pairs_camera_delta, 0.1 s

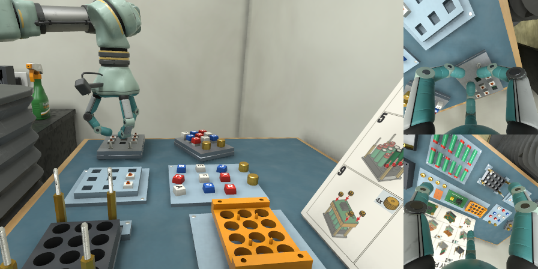R -55 -88 110, -4 96 28, -15 -29 95, 142, tips 0 -82 147, 71 41 147, -71 41 147. L -183 3 583, -4 96 28, -99 0 -15, 25, tips 0 20 132, 17 -10 132, -18 -10 133. Camera 1025, 4 -96 -28

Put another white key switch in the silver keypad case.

R: position x=+0 y=+1 z=-1 | L: position x=+35 y=+23 z=-73 rotation rx=-0.1 ry=+0.0 rz=-0.1 grip=+1 thumb thumb_x=+0 thumb_y=+0 thumb_z=+0 index index_x=+0 index_y=+0 index_z=+0 middle middle_x=+0 middle_y=+0 middle_z=+0
